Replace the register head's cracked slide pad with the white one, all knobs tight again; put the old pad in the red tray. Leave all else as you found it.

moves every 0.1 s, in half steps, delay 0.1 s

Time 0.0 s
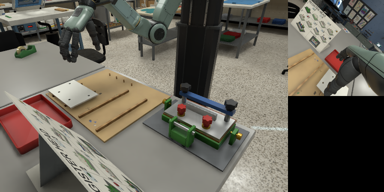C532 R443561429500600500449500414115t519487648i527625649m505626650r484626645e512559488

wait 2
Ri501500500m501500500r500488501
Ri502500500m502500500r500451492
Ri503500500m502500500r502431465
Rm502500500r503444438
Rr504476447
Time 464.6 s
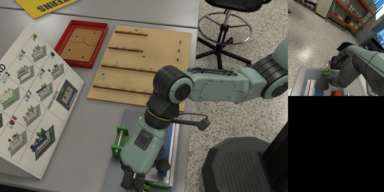C550 R503663318500600500439500421053t517519649i531591650m508591650r487548580e592634378

R524512548500502498500
R544510548
R558504532
R556502508500500500500t498502500
R548506492t495508500
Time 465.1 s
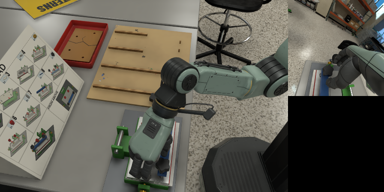C550 R510664328500600500438500421062t526511649i531592650m508592650r487548580e599639383

R526506492t495509500
R508504498
hold
hold
Rt499501500
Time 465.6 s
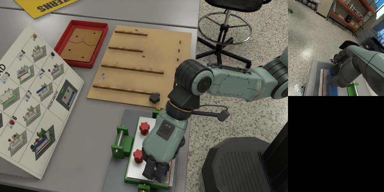C550 R517665327501600500439501421053t520520649i531592650m508592650r487548580e604641384

hold
R496498500t500502500i500497500m500496500
R492496498500498502500t500506500i500493500m500492500
R494494498t500509500i500490500m500490500
R498496500t500511500i500489500m500490500
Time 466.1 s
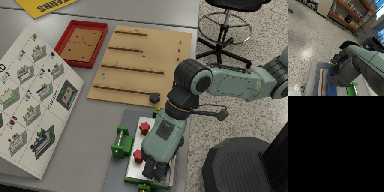C550 R516665326500600501439501421047t520522649i531589650m508588650r487548580e603641384

Rt500510500i500495500m500494500
R500500500t500498500i500495500m500499499
Rt501511497i499494498m500493497r500500499
Rt502524493i498488497m499487495r500500496
R500500500498514500500t503535488i498484495m499482493
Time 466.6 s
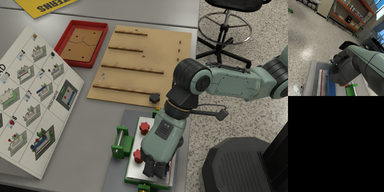C550 R516665326500600501439500421030t520530649i531579650m508580650r487548579e603641384

R500500500498538500500r500500496
R500500500500554500500t504535488i498484495m499481493r500500497
R500500500502558500500r500500497
R498500502502558500500t507534488r500501497
R500500502500558500500
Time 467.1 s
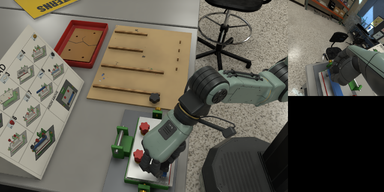C550 R516665326500600500410500456028t516531648i531576650m508580650r487549572e609643382

R500500502500560500500t508532490i497487496m500482493r500501497
R500500502502560500500t509530490i497488496r500501497
R500500504502560500500t510528491i497489496m499482493
R500500504500560500500t511526492i498490497m498484494r500501498
R502500504500560500500t512525493i498491497r499501499
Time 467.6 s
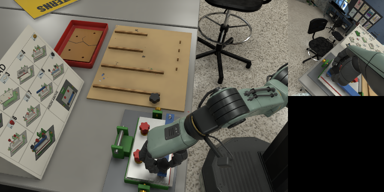C550 R515665326500600499400500505028t514531648i531576649m509581650r487550569e610642377

R502500504502560498500t513525493
R502500504502562498500t515524493
R502500504502562498500t516524493i496491497m500483494
R502498506502548498500t517526493i496490497
R502498506500526498500t518528491i496489496m499481492
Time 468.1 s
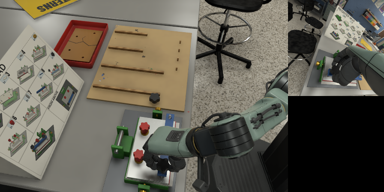C550 R515665325499600500417499555027t512532647i533576649m508582651r486551568e605637367

Rt519529491m499480492
Rt520528491m499481492
Rt518530491i496485496m499484494
R500500498t508515496i498492498m499492497
Rt498500500i500499500m500501500
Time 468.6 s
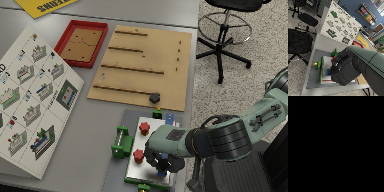C550 R515665327500600500420500560028t515531648i531578650m508578650r486551568e604636365

Rt499500500i501500500
Rt500499500i500501500m500501500
Rm500501500
Rt501499500i500501500m500501500
Rt501496500i500505500m500505500r500500501
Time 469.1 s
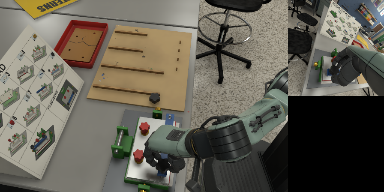C550 R515664326500600500421500561033t514529648i532580650m508581650r486551568e603636365

Rt503493500i499509499m500509499r500498505
R500488500t504492500i499511499m500510499r501499506
R500470500t504495500i499507500m500506500r501499507
R500460510500498500500r500499506
R500466528500494500500r500499505
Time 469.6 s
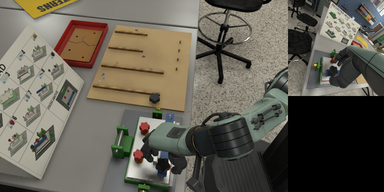C550 R516660326500600500421500561052t518521648i531592650m508592650r487549575e603635364

R498478548500484500500i500499500
R498492566500472500500
R498500576500466500500
R498508580500464500500
R498510578502462500500
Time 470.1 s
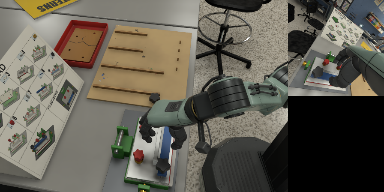C550 R515657345500600499407500538052t519520648i531591650m508592650r487549579e608642378

R498512576502462500500
R498514576500464500500
R498514578500464500500
R498516580500464500500
R496516578500464502500
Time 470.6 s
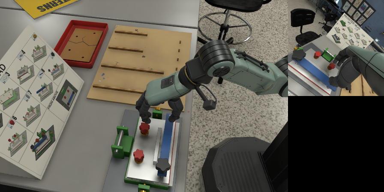C550 R514661366501600500400501502052t519520648i531591650m508592650r487549579e615646392

R496518578500464502500
R498520578500462500500
R498522578500462500500
R498524578500464500500
R498524576500468500500
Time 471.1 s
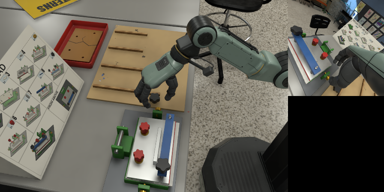C550 R513667388500600500406500467052t519520648i531591650m508592650r487549579e617647401

R498524576500476500500
R498522568500486500500
R498518556
R498512538
R500506516
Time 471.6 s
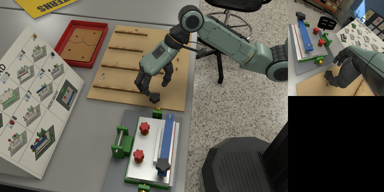C550 R513672404500600499411499455052t519520648i531591650m508592650r487549579e616647406

hold
hold
hold
hold
hold
hold
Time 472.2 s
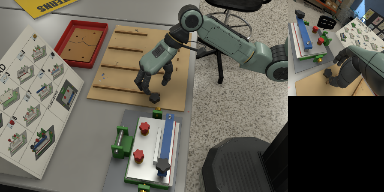C550 R513672405500600500411500455052t519520648i531591650m508592650r487549579e616647407

R500520496
R500540494
R500550496502500498500
R500550498
R500542500
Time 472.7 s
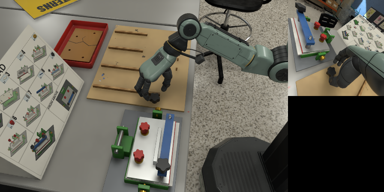C550 R513681404501600501411501455052t519520648i531591650m508592650r487549579e617647406

R500530500t501501500i500499500m500498500
R500514500t501505500i500495500m500495500
Rt501508500i500492500m500492500
Rt500510500i500490500m500490500
R500500500t500510500i500490500m500490500
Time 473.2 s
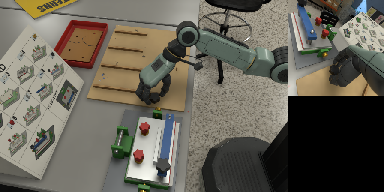C550 R513686404501600501411501455040t520526648i531585650m508585650r487549579e619648406

Rt500508500i500495500m500495500
Rt500500499i499500500m500499499
Rt501506498i499498499m500497498r500500498
Rt501512497i499494498m500494497r500500496
Rt501513497m500494498
Rt501514497i499493498m500493498r500500497
R500496500r500500497
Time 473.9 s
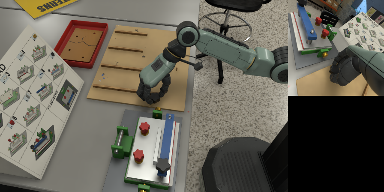C550 R513686404501600501411501455031t520530648i531580650m508581649r487549576e619648406

R502478496r500500497
R504460490500498500500m500493498r500501497
R508448472500486500500r500501497
R514442456500474500500
R516444446500468500500r500501497
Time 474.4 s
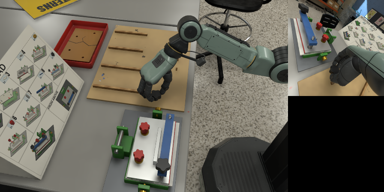C550 R514677400500600501414500449030t520530648i531580649m508580650r487550570e617647405

R516450442498464500500
R518454440498462498500
R518456442500464498500r500501499
R516458442500464498500
R518460442498464498500
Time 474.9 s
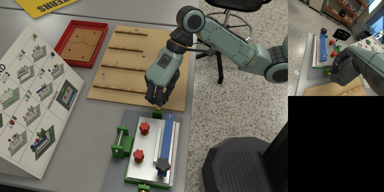C550 R519665386500600501433501426030t520530648i531579649m508580650r487551568e612646404

R516466442498468498500
R516476446498476498500
R512496460500486500500
R508514476
R504514488
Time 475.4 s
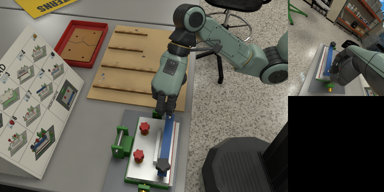C550 R523659371500600501454501411030t520530648i531579649m508580650r487552567e607644400

hold
R500500502498500500500
hold
R500500500
hold
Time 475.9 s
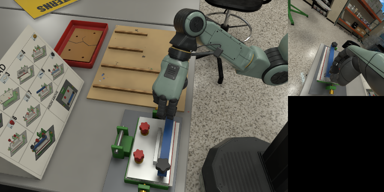C550 R523660370500600500454500411030t520530648i531579649m508580650r487552567e608644400

hold
hold
R500508500
R500516500
R500518498
R500516500
